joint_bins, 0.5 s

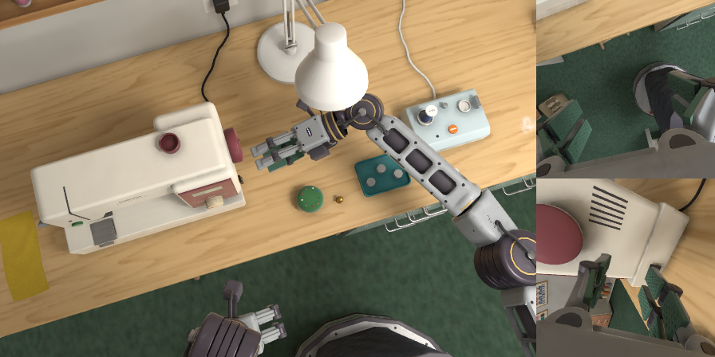R joints 85 5 -77 36 -39 67 14, 747 126 152, -6 92 -39, 1 -39 -92, 52. L joints -9 132 37 110 137 -94 39, 430 270 323, 0 0 -100, 0 -100 0, 112. Torso joints 145. Camera 495 183 1201, 19 -4 -98, -29 -96 -2

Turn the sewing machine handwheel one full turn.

127 133 136 137 144 114 182 178 128 128 128 128 128 128 128 255 128
